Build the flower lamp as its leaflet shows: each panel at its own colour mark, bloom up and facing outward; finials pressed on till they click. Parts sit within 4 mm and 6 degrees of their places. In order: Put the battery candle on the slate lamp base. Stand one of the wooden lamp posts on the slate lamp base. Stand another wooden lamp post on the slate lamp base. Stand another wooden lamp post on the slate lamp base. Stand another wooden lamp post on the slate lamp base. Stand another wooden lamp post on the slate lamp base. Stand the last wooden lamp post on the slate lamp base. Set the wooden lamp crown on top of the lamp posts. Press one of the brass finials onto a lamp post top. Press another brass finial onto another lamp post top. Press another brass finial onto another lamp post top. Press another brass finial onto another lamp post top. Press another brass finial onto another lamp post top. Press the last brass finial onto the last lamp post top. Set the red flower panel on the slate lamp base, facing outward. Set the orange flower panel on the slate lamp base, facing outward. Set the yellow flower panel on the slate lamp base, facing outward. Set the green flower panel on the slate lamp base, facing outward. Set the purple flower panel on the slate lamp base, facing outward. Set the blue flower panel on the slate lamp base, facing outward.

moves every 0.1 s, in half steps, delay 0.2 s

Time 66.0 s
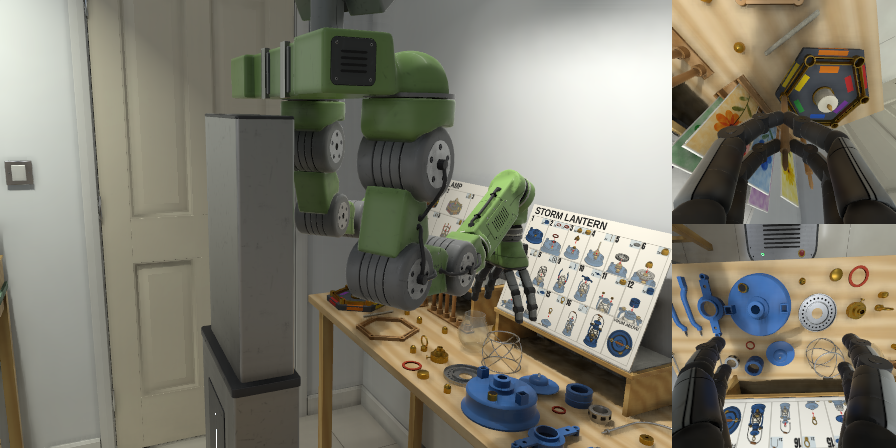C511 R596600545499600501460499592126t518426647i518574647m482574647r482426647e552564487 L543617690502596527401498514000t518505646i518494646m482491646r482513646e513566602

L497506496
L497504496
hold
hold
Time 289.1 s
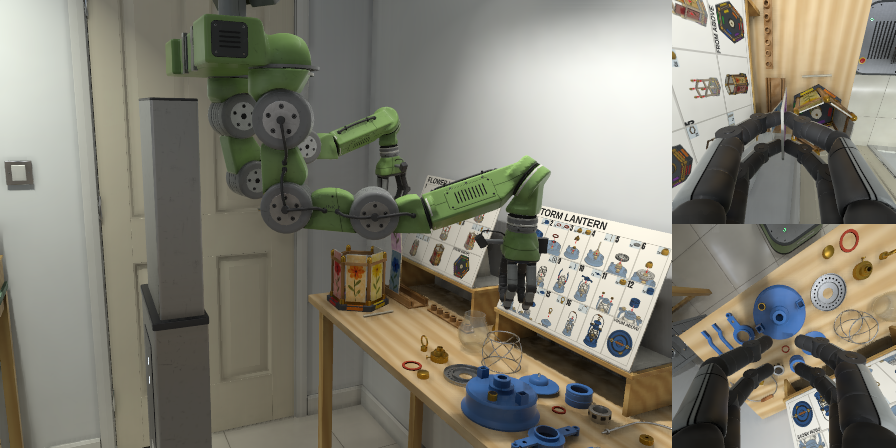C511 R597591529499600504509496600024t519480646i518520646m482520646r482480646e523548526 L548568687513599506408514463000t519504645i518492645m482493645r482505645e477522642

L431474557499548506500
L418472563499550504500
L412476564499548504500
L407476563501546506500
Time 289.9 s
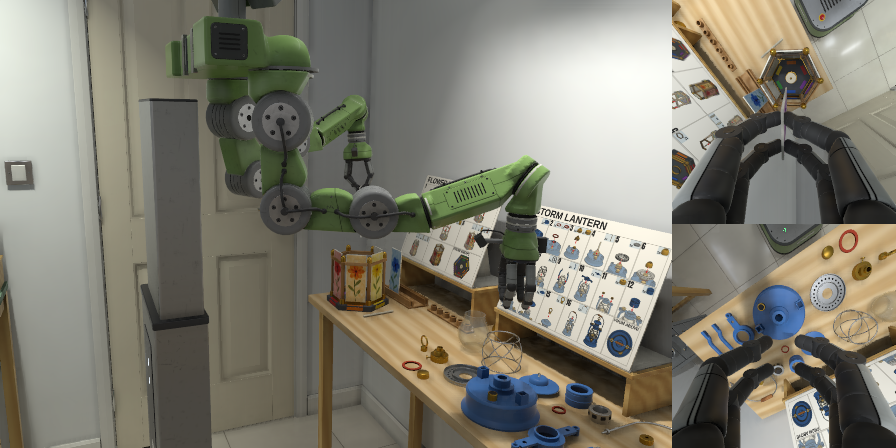C511 R597591529500600504509496600024t519480646i518520646m482520646r482480646e523547526 L518559711508600498404508527000t519504645i518492645m482493645r482505645e467520654

L467534487503542506500
L478538481503530506500
L487534482501518504500
L492520489500510502500
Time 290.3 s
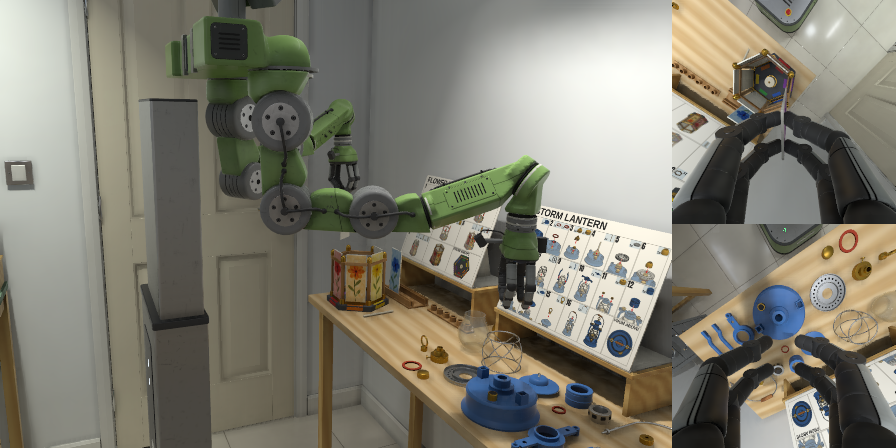C511 R597591529499600504509496600024t519480646i518520646m482520646r482480646e523547526 L509565712504600498418504557000t519504645i518492645m482493645r482505645e464527652

hold
hold
hold
L498500498
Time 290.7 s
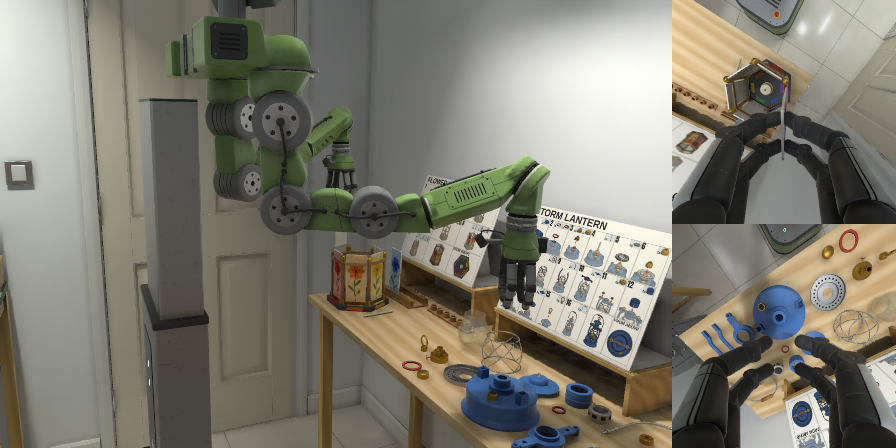C511 R597591529500600504509496600024t519480646i518520646m482520646r482480646e523547526 L508568711503600499422503562000t519504645i518492645m482493645r482505645e463529651

hold
L499498494500502498500
L499500492498506498500e502510500
L499514494
L498526498
L498520498
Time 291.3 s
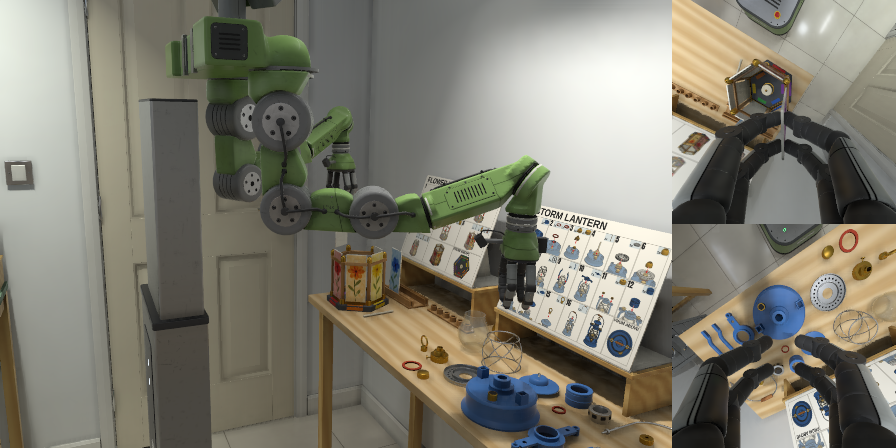C511 R597592529500600504509496600024t519480646i518520646m482520646r482480646e523548526 L508569710503600498423504564000t519504645i518492645m482493645r482505645e463531651

L498508498
hold
hold
Lt499472480i500543466m500543464r500459468
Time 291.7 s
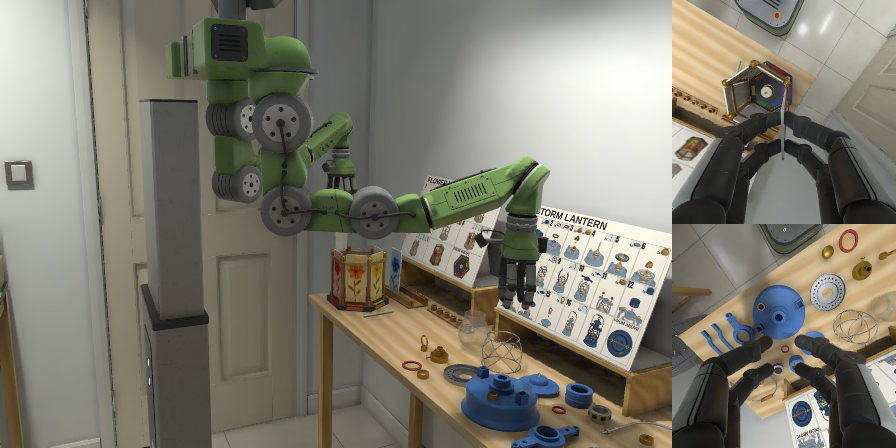C511 R597591529500600504509496600024t519480646i518520646m482520646r482480646e523548526 L508573710503600498423504564000t519504645i518492645m482493645r482505645e463533650

hold
hold
L499498496
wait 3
L496498501
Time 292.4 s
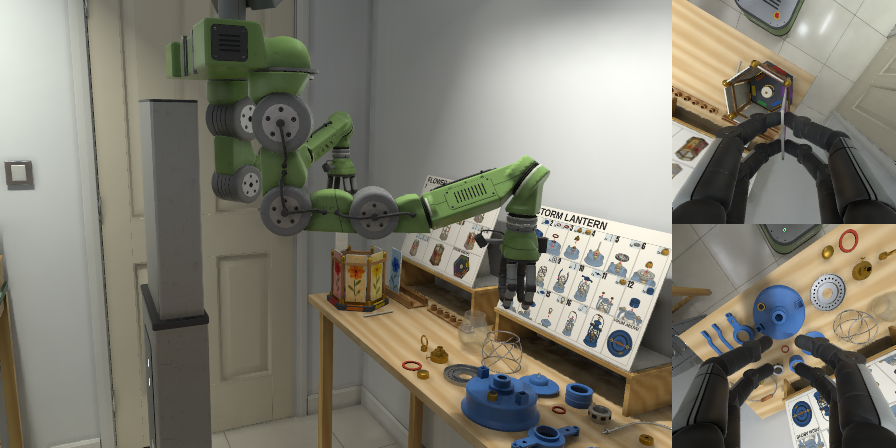C511 R597591529500600504509496600024t519480646i518520646m482520646r482480646e523548526 L508573709503600498423504564000t518504645i518492645m482493645r482505645e463533650

L494498503
L494498503
Le503516504
hold
hold
